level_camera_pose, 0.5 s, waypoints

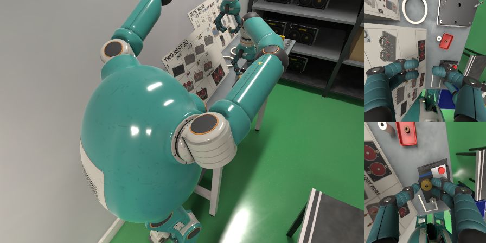R 242 624 925, -1 100 1, 70 1 -71, 22, tips 0 -20 145, 12 20 146, -12 20 147. L 192 508 1097, -1 100 -1, 85 0 -52, 23, tips 0 21 129, 12 -19 130, -12 -19 130. Base. Camera 1619, -3 70 71, 100 4 0
R561656481499600501570501429022t500500500i500500500m500500500 L548627524499600499585500448023t500500500i500500500m500500500 B500500500

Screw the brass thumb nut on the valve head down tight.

R560655481498600500596502529031t500495500i500503500m500504500 L548627524499600499585500448022
